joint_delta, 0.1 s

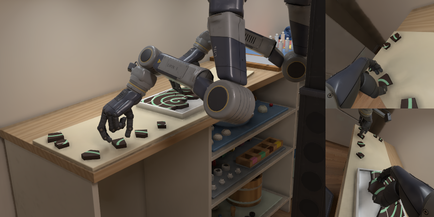R joints -3 5 -27 109 20 -80 -26, 370 25 88, 1 2 -100, 52 85 2, 41, tips 14 17 124, 24 72 125, 6 74 125, -10 43 56, -22 42 51. L joints -59 -31 56 115 -11 -87 76, 333 384 45, 0 1 -100, -39 -92 -1, 42, tips 15 -18 124, 24 -75 125, 7 -75 125, -10 -40 66, -22 -39 59. Torso joints 695. Base. Camera -543 1140 532, 64 -69 -34, -74 -67 -4

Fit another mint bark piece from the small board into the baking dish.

R488532489467546488452485t501509499i500495499m500495499r500499500l500500500 L500500500500500500500499t500500500i500500500m500500500r500500500l500500500 B500500500
